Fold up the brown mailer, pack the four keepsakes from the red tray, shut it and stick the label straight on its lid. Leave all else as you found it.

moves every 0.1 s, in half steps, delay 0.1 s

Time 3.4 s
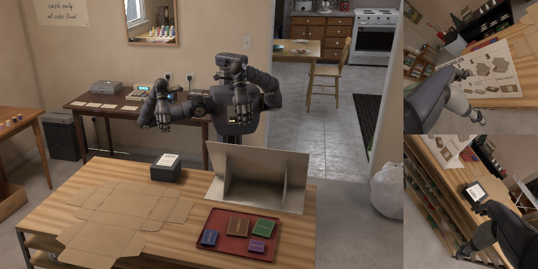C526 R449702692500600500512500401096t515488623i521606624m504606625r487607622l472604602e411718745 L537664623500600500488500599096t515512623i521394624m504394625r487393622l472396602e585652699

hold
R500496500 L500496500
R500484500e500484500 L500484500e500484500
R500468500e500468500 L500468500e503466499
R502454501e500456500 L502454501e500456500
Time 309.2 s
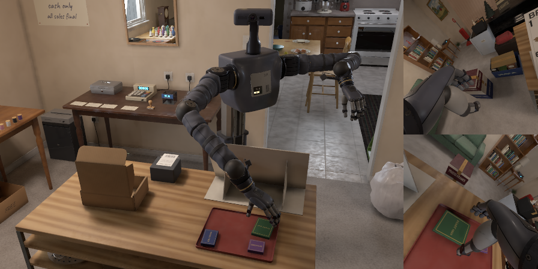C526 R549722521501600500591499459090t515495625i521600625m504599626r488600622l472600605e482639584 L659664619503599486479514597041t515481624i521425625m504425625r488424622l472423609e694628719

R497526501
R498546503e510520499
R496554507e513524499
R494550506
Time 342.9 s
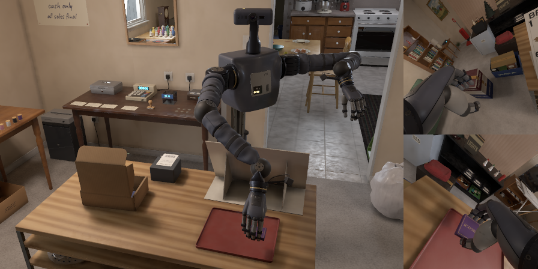C526 R543720500500600499471499404050t516514625i521579625m504579625r488579622l473574609e500638578 L659664619503599486479514597041t515481624i521425625m504425625r488424622l472423609e694627719

R461488522
R421478543500498500500
R400474553500496500500
R402476557e393472542
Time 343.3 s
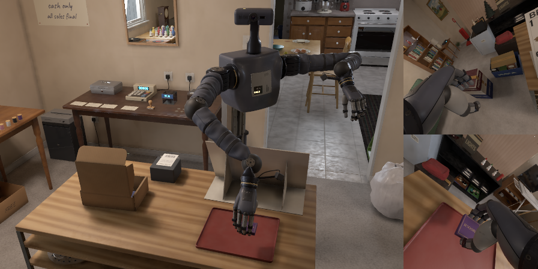C526 R533717506500600499472499404050t516514625i521579625m504579625r488579622l473574609e490635580 L659664619503599486479514597041t515481624i521425625m504425625r488424622l472423609e694627719

R405476557500496500500t499536490m501488497r500495499
R408476554
R408478554503496499500
R407478553503496499500
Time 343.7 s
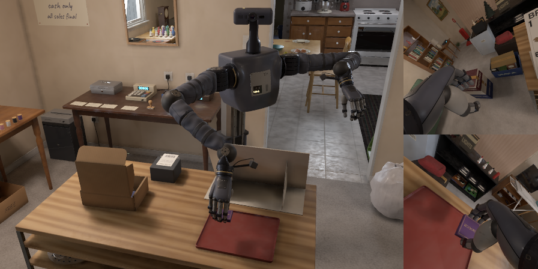C526 R512712517500600499475499403050t515514624i521578625m504579625r487579622l473574609e467631591 L659664619503599486479514597041t515481624i521425625m504425625r488424622l472423609e694627719

R404478554500496500500
R405478552500496500500
R407478556
R412478559e438514600
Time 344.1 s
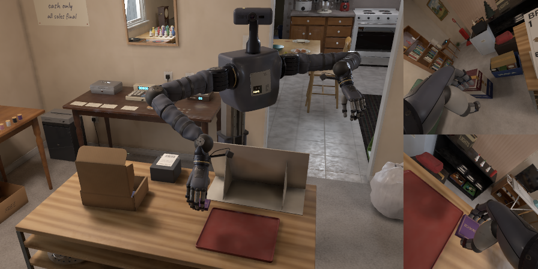C526 R492708529500600499478499403050t514514624i521578625m504579625r487579622l473574609e449631608 L659664619503599486479514597041t515481624i521425625m504425625r488424622l472423609e694627719

R412486567500498500500e443522606
R413494572
R418498575503498499500
R426502578
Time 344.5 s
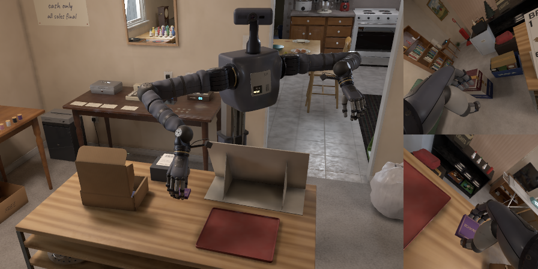C526 R474705544500600499479499402050t514514624i521578625m504579625r487579622l473574609e437635631 L659664619503599486479514597041t515481624i521425625m504425625r488424622l472423609e694627719

R433504583
R435506587e485504613
R437508588
R437510588500500500500
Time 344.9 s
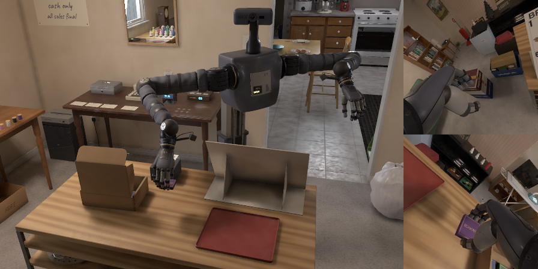C526 R459706561500600499479499402050t514514624i521578625m504579625r487579622l473574609e432636654 L659664619503599486479514597041t515481624i521425625m504425625r488424622l472423609e694627719

R435510587t502536490e506480603
R435508587e513480595
R435508587e517464586 Le500502500
R433508583e516426559
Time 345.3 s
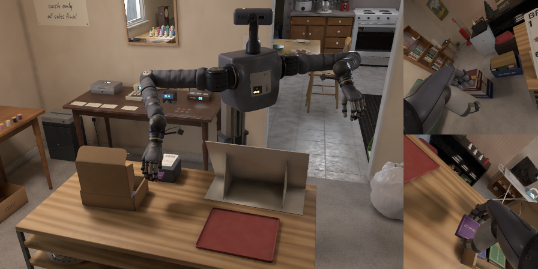C526 R445708580500600499479499402050t515514624i521578625m504579625r487579622l473574609e433633676 L659664619503599486479514597041t515481624i521425625m504425625r488424622l472423609e694627719

R425510570e512398518
R418510551e509400479
R422510527e504418457
R431508509500502500500e503426430
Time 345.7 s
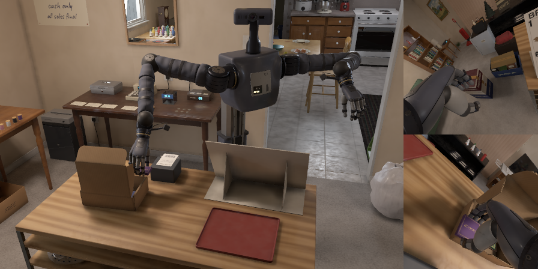C526 R429710594500600499479499402050t515514624i521578625m504579625r487579621l473574609e436615682 L659664619503599486479514597041t515481624i521425625m504425625r488424622l472423609e694628719

R434506502
R435506497
R435506493
R433510489
